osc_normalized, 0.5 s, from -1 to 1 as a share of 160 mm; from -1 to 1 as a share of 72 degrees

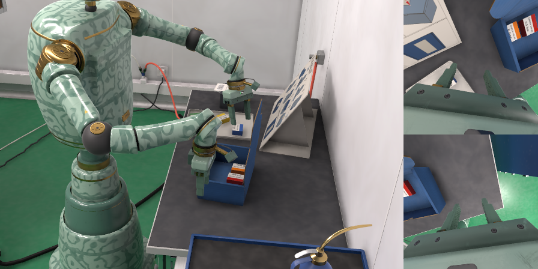R 528 -294 1003, -1 0 -100, 5 -100 0, 50. L 527 202 971, 22 -16 -96, -57 -82 0, 63. Base. Camera 864 -1487 1912, -24 83 -51, 96 29 3

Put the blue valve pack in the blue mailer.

[0.000, 0.000, 0.000, 0.000, 0.000, 0.000, 0.10, -0.139, 0.486, -0.128, 0.005, -0.010, -0.496, -0.15, 0.000, 0.000, 0.000]
